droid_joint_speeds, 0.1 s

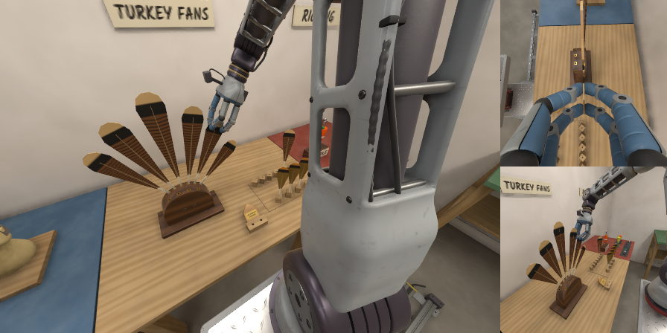R joints 16 14 103 30 74 -27, 749 -10 340, 1 50 -87, 100 -1 0, 0, tips 18 -5 146, 18 6 146, -18 6 145, -18 -5 145. Torso joints 430. Base. Camera 276 147 590, 65 -38 -65, -51 -86 0

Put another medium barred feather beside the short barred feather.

[-0.02, 0.00, 0.06, 0.01, -0.05, -0.01, 1.00, 0.000, 0.000, 0.000, 0.000, 0.000, 0.000, 0.000, 0.000, 0.000, 0.000, 0.000, 0.000, 0.000, 0.000, 0.000, 0.00]
